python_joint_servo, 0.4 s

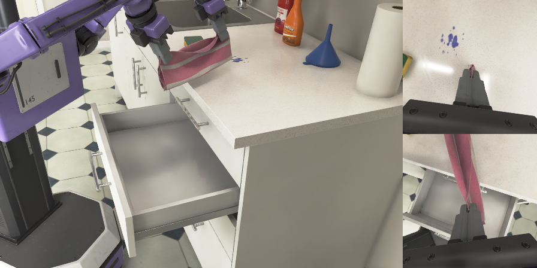R joints 119 20 94 81 92 94 -36, 495 60 1025, 14 47 -87, 96 -28 0, 4. L joints 148 37 50 86 -36 -113 -61, 561 299 1023, 30 33 -89, 75 -66 1, 3. Torso joints 539. Camera 920 -715 1360, -32 78 -54, 92 40 3
right.servo_j([2.079, 0.346, 1.648, 1.412, 1.600, 1.632, -0.620])
right.gripper.move(0.004)
left.servo_j([2.589, 0.641, 0.879, 1.493, -0.635, -1.974, -1.065])
left.gripper.move(0.003)
torso.move(0.539)

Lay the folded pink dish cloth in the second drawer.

right.servo_j([2.064, 0.404, 1.591, 1.389, 1.642, 1.799, -1.071])
left.servo_j([2.748, 0.591, 0.748, 1.685, -0.370, -2.001, -0.671])
left.gripper.move(0.005)
